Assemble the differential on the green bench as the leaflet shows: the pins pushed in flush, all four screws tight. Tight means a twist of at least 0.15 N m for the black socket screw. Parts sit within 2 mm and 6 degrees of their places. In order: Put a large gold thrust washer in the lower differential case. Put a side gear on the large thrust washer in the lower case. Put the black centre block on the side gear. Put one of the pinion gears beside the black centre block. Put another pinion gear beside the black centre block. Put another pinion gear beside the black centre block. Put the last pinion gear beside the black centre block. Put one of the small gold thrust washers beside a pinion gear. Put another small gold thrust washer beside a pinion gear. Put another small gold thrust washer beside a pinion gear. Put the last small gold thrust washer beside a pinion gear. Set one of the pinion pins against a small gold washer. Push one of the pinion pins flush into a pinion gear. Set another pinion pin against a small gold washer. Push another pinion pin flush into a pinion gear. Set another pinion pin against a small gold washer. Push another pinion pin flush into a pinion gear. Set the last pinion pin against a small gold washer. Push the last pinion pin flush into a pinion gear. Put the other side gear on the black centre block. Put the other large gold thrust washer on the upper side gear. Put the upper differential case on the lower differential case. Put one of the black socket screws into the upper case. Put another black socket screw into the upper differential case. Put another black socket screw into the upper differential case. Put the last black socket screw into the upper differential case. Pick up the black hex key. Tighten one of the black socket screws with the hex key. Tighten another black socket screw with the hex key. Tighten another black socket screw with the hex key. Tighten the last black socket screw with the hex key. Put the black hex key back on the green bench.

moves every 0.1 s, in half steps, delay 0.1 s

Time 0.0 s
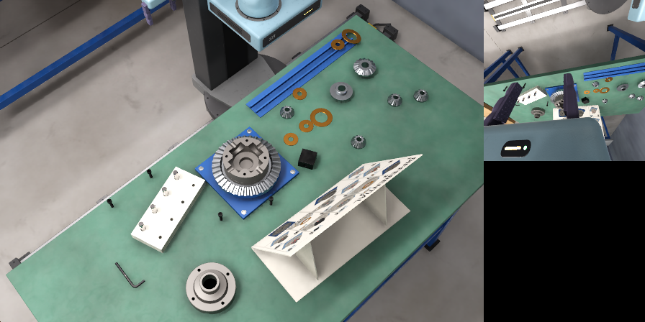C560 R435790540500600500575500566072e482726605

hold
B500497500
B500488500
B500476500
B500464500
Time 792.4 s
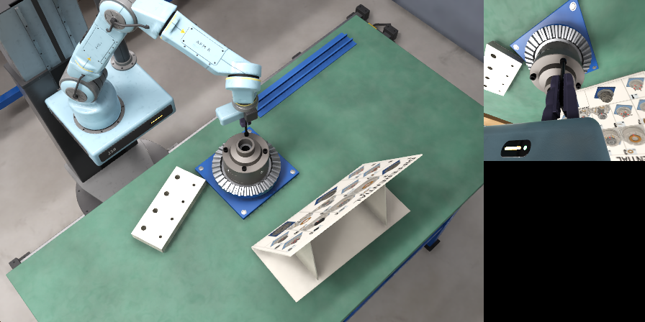C560 R487819459500600500595500531005e418738492

R502504498502568500500
R502504498502566500500
R502504500500568500500
R502504500500568500500
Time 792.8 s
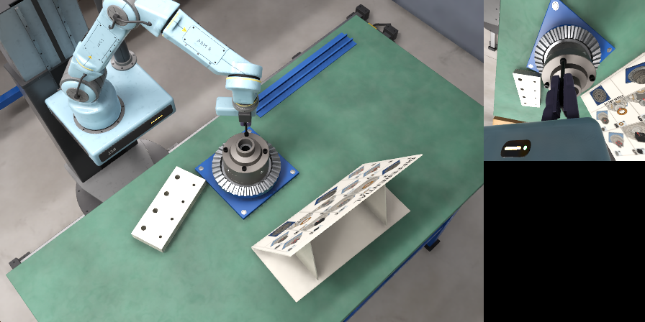C560 R487819459500600500599500487005e419739494

R500504500500566500500
R500504500500566500500
R500504500500568500500
R500504498502568500500
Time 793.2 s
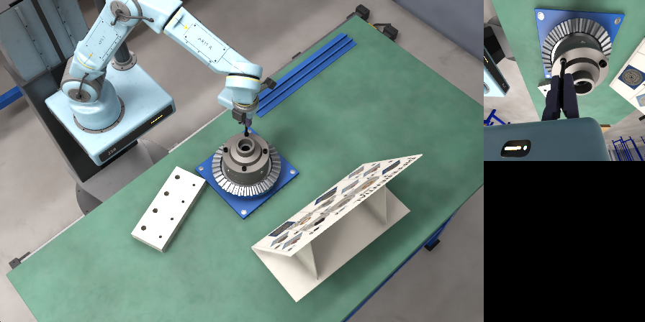C560 R487819459500600499576499435005e421739498

R500504498502568500500
R500504500500566500500
R500504500500566500500
R500502500500568500500
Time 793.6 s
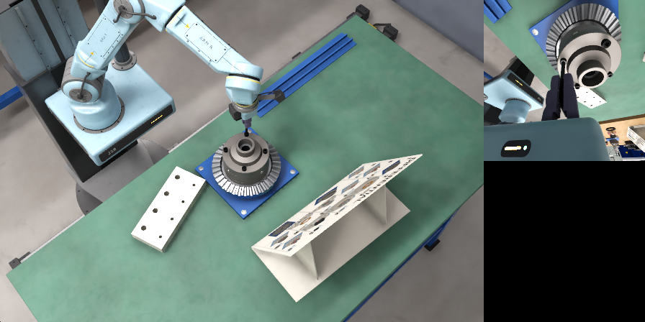C560 R487819459500600499534499406005e423740501

R500504500500568500500
R500504500500566500500
R500504498502566500500
R500504500500568500500
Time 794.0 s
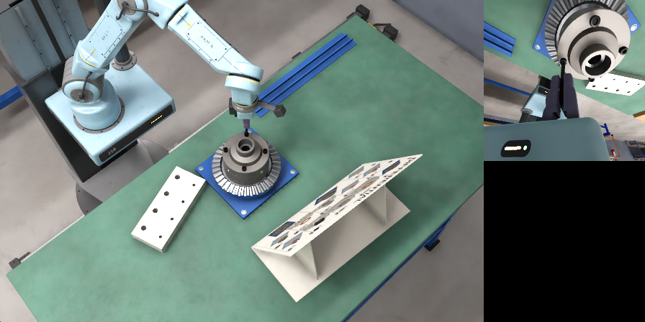C560 R487819458500600500490500400005e424741503

R498504500500566498500
R498502500500566498500
R498504500500568500500
R500504500500566502500
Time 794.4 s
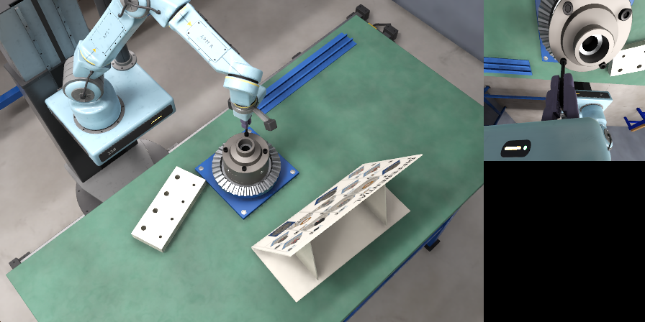C560 R487819458500600500443500418005e425742506

R498504500500566500500
R498504500500566500500
R498504502498568500500
R500504502498568502500
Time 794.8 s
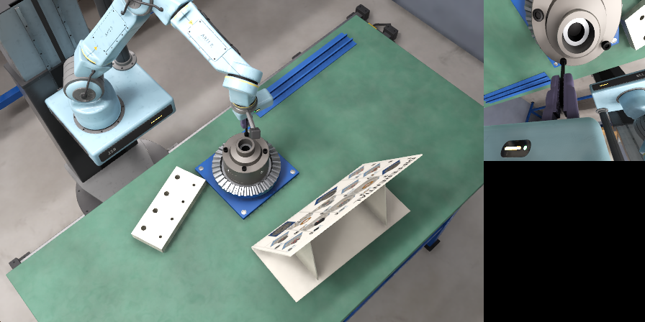C560 R486819458500600500407500462005e428744510

R500504502500568500500
R500502502500566500500
R500504502500568500500
R500504502500566500500
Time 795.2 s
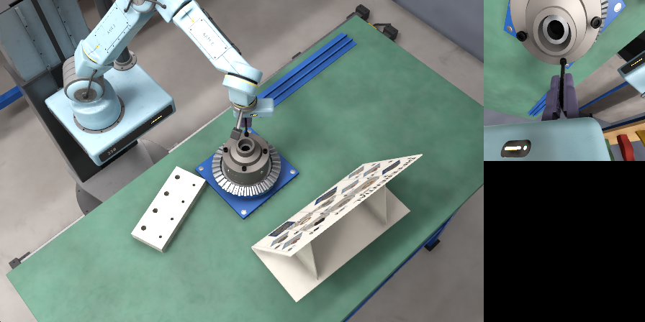C560 R486819458500600500401500513005e430745513

R500504502500566500500
R500504502500566500500
R500504502500566500500
R500502502500568500500
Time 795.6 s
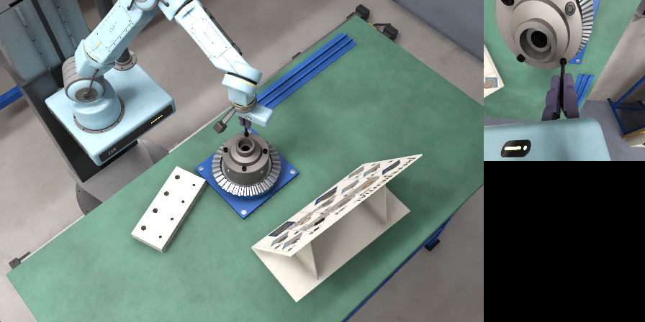C560 R486819459500600500416500554005e431747515

R500504502500568500500
R502504502500560502500
R502504502500550502500
R500504500500534500500
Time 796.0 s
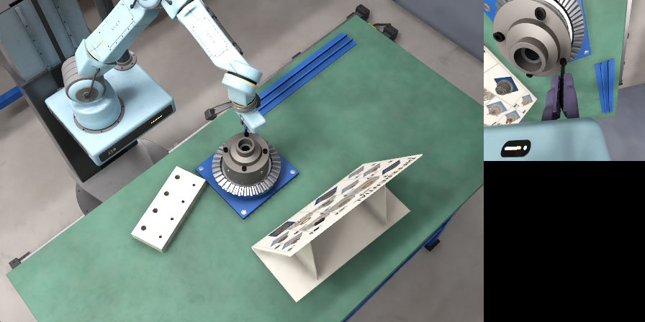C560 R486819459499600500454499589005e433749518

R500504500500516500500
R500504500500504500500
hold
R500504500500500500500
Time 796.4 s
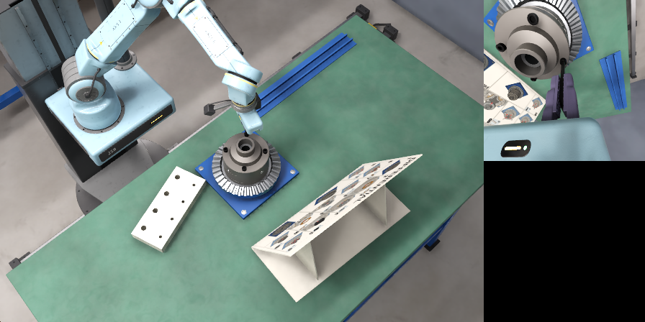C560 R486819459500600500461500592005e433749519

R500498500
R500496500
R500492500
R500490500
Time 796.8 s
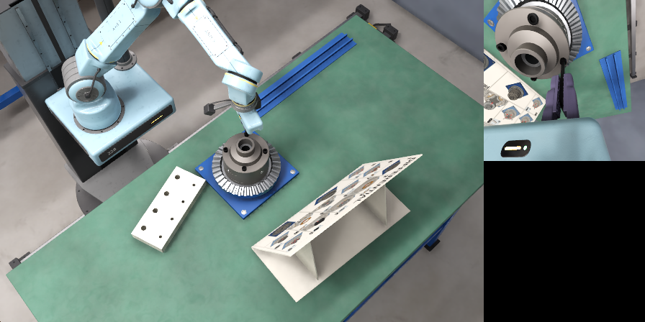C560 R486819459500600500461500592005e433749518

R500490498
hold
R500498500500494500500
R500500500500482500500
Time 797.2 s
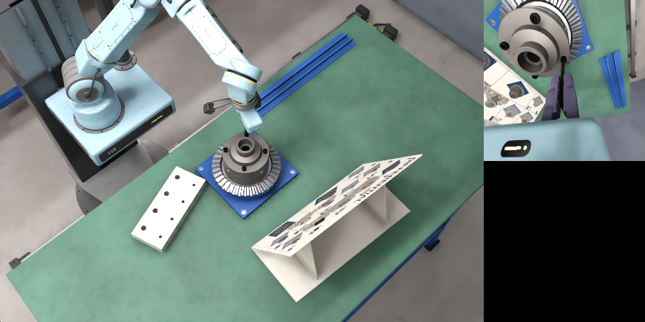C560 R486817459500600500459500591005e432748518

R500500498500464500500
R500500498500442500500
R498502500500426500500
R500502498500414500500
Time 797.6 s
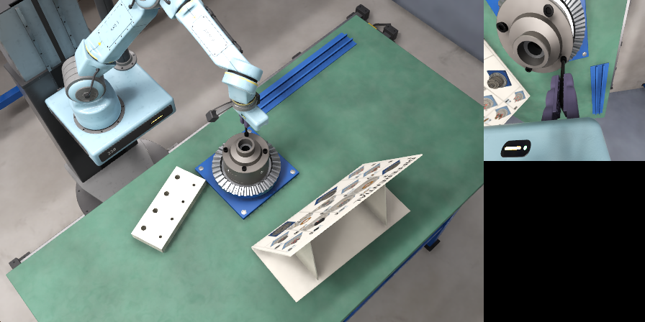C560 R486817459500600500431500573005e432748517

R500500496500406500500
R502500498500404500500
R502498498500404498500
R500498498500402498500
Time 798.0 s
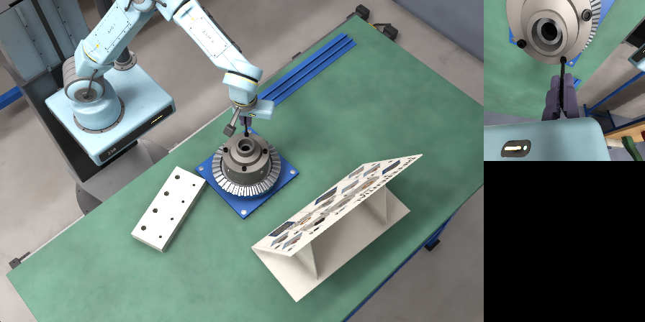C560 R486817458500600500400500501005e428744512

R502500498500402500500
R502500500500404500500
R504500500500404500500
R502498498500404500500
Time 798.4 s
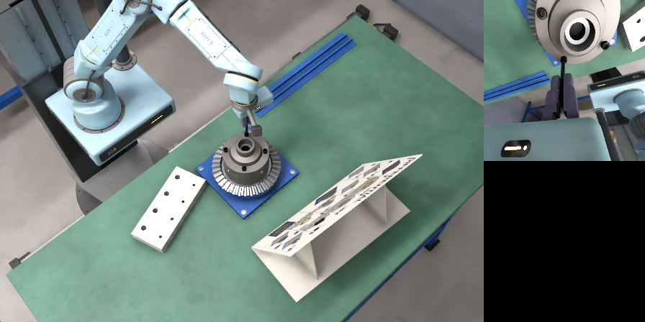C560 R487817458500600500426500433005e426742508

R502498500500404500500
R502500502500404500500
R502502502500404500500
R502502502500404502500
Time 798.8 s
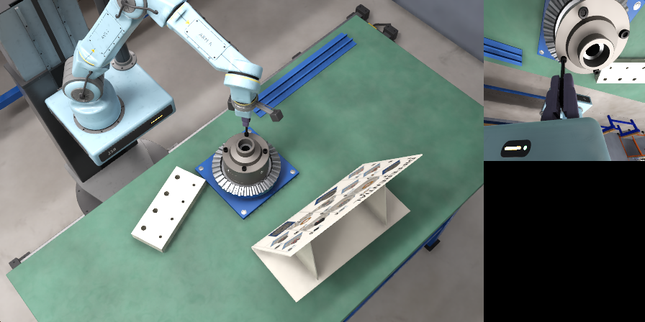C560 R487817458501600499491500400005e423740503

R502500502500404502500
R502500502502404500500
R500500500502404500500
R500498502500402500500
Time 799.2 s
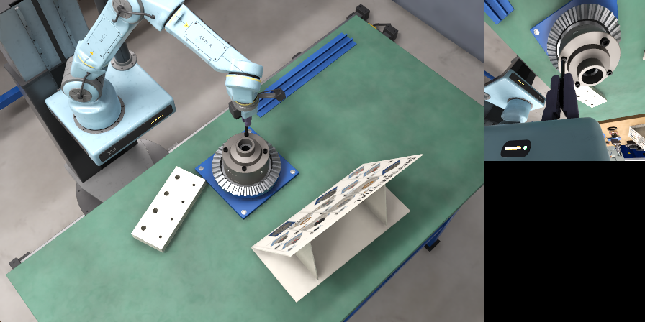C560 R487817459500600500553500415005e422740500

R500498502500402500500
R500500502500404500500
R500502502500404500500
R498502504500402500500
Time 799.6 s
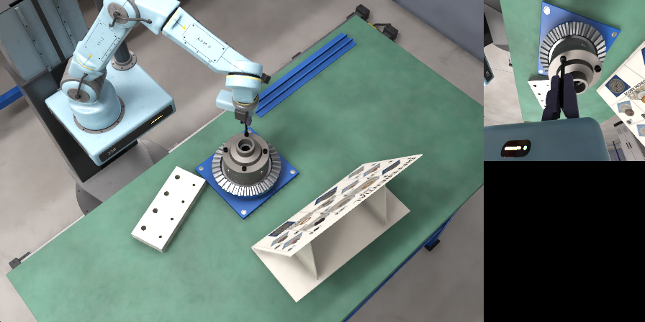C560 R487817459500600500599500483005e419738495

R498500502500402500500
R498498502500404500500
R498498502500408500500e492496493
R498500500500414500500
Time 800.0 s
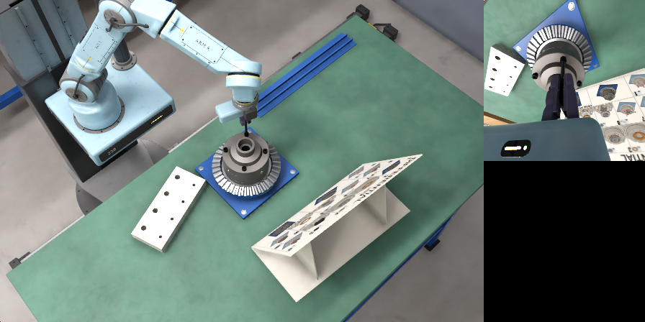C560 R487817460500600501584500554005e417738491

R498500502498426500500e496498498
R498500500498448500500
R500500502500468500500
R500500498500484500500
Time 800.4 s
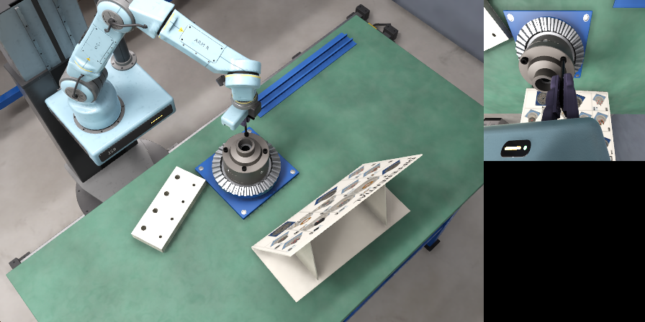C560 R486817460500600500555500584005e416737490

R500500498
hold
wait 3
R500502500
hold
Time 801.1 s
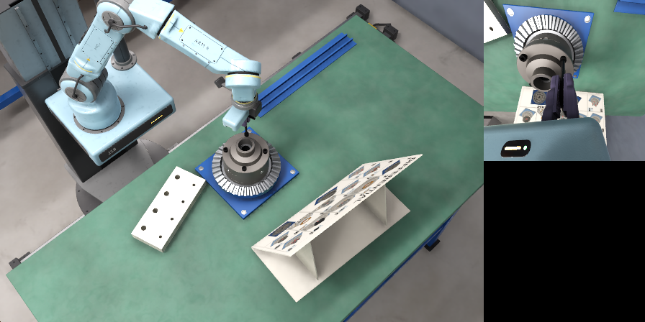C560 R486817460500600500553500585005e416737490

R500502502
R500502502
R500504502
hold
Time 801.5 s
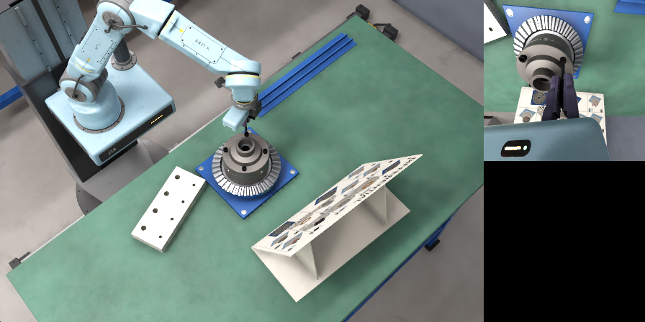C560 R486817460500600500553500585005e417738490

R500504500
R500500500
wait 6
R500498500
R500496500
R500496498
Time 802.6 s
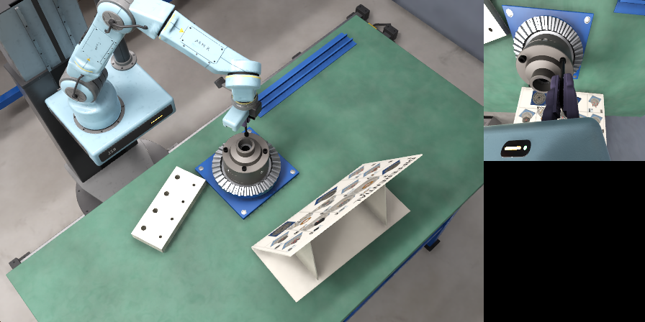C560 R486817460500600500553500585005e416737490

hold
R500502498
R498504498
R498506498
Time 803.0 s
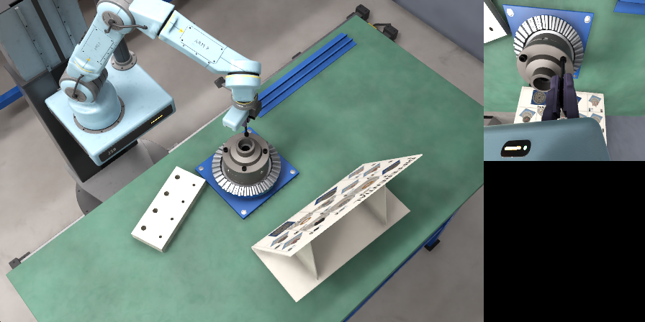C560 R486817460500600500553500585005e417738490

R500504500
R500500500
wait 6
R502496500
R502494502
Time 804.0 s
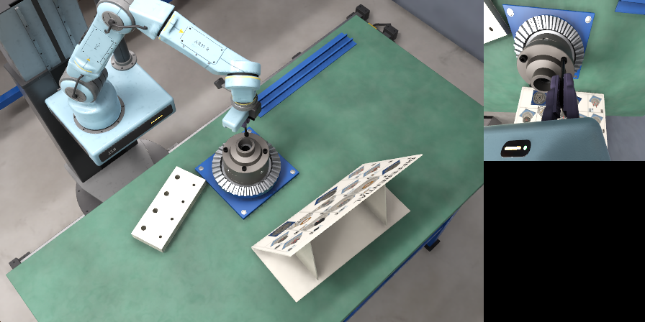C560 R486818459500600500553500585005e417738490

R502496502
R504498502
hold
R500502500
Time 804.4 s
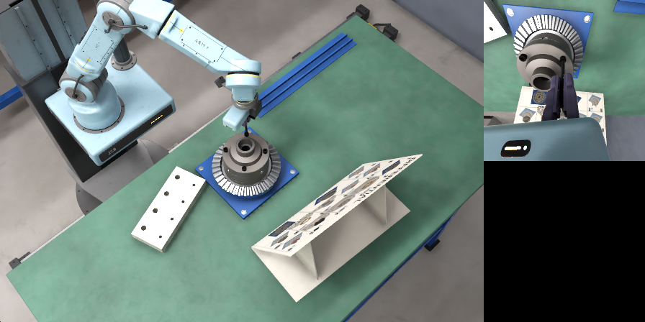C560 R487817460500600500553500585005e417738490

R498504500
hold
R500502498
R502504498
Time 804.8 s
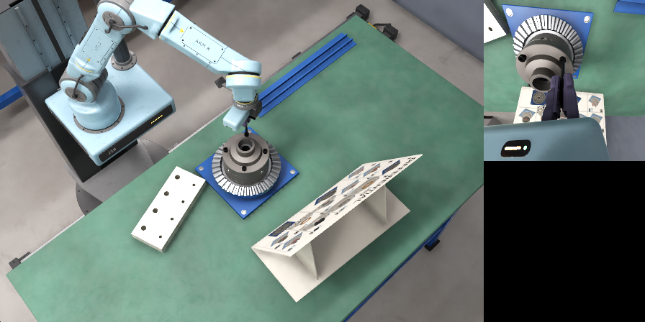C560 R487817460500600500553500585005e417738490

hold
R500500500
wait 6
R500498500
R500496500
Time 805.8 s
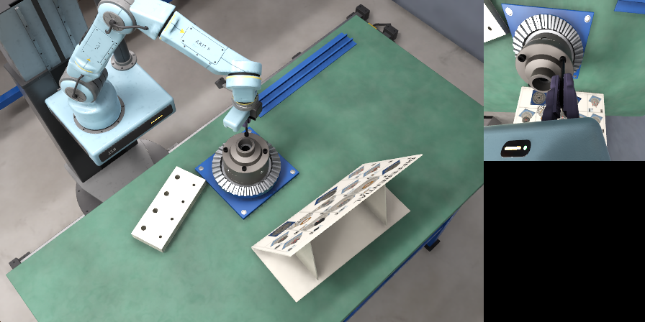C560 R487818460500600500553500585005e417738490

hold
R498500500
R498502500
R498502500
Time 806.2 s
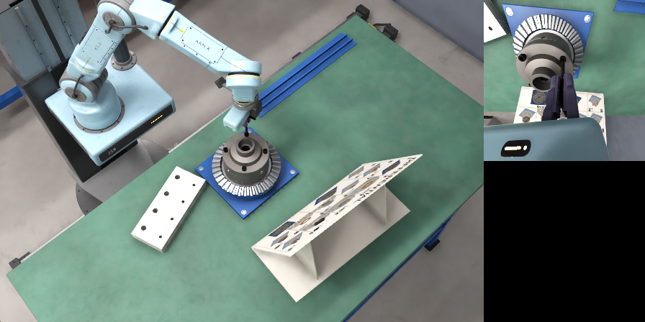C560 R487817460500600500553500585005e417738490

R500504500
hold
R502504500
hold
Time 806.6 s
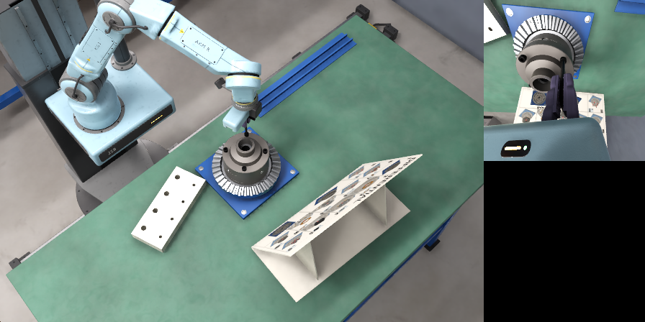C560 R487818460499600500553500585005e417738490

R500500500
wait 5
R502500500
R502502500
R500504500500502498500
R500504498500518498500
R502504498500534500500
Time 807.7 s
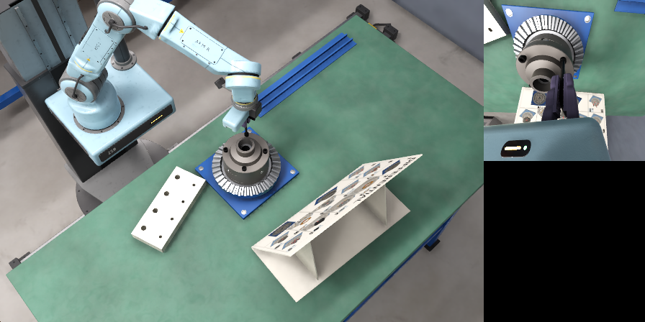C560 R486818460500600500558500582005e417738490

R504502498500540500500
R502502498500540498500
R502504498500540498500
R502502498500542500500
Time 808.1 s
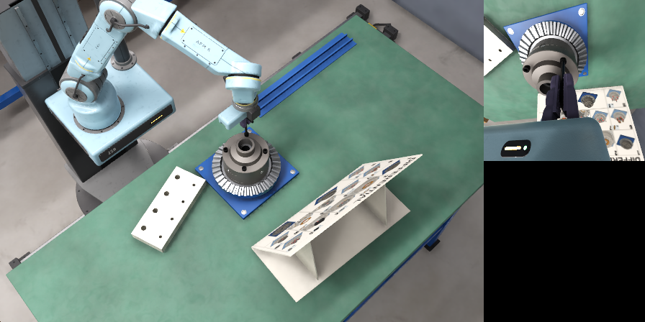C560 R487819459500600500579500561005e418738492

R502502498500542500500
R504502500498542500500
R502502500498542500500
R502504498500542498500
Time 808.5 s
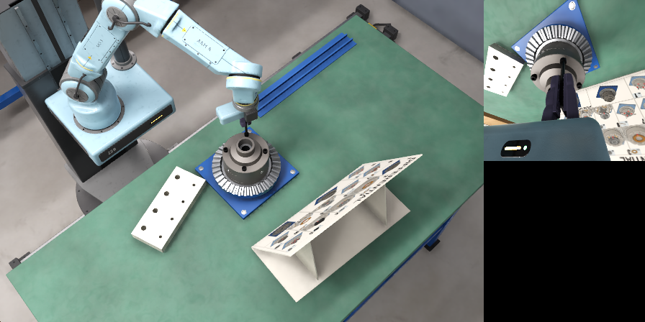C560 R487819459499600500593501536005e419738493

R502504498500550498500
R502502498500558500500
R502502498500564500500
R502502498500566498500
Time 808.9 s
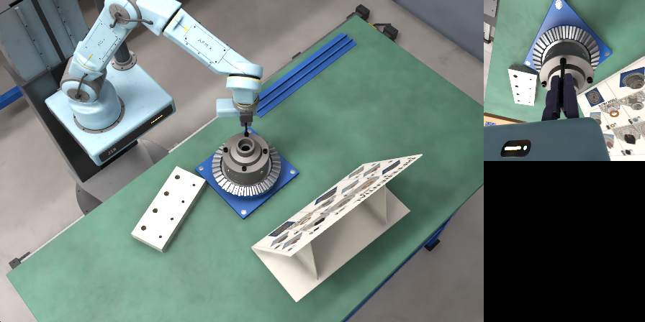C560 R487819459500600500599500489005e420739496

R502504496500566500500
R502504496500566500500
R502504496500566500500
R500504498498568498500
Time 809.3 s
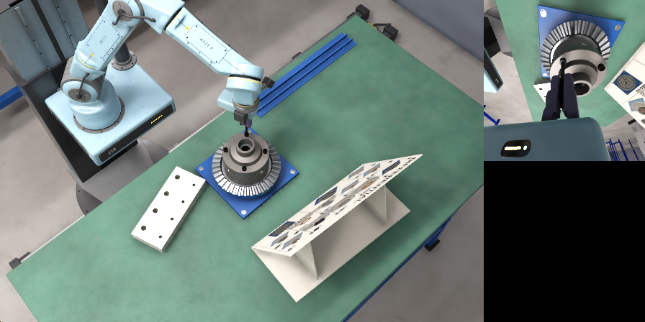C560 R487819459500600501582501443005e422740498

R500502498498566498500
R502504498500566500500
R502504498500566500500
R500504498498566498500
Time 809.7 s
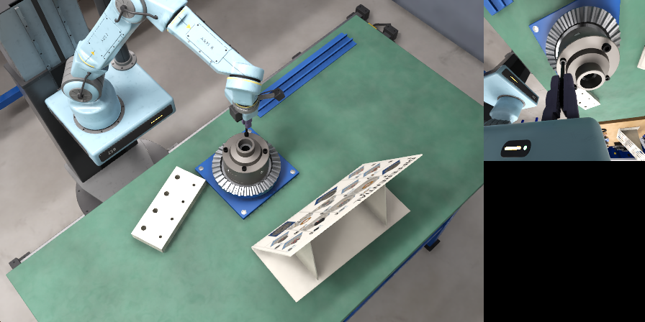C560 R487819458499600500549501413005e423741501

R500504498498566498500
R500502498500566500500
R500504498500566500500
R500504498498566498500
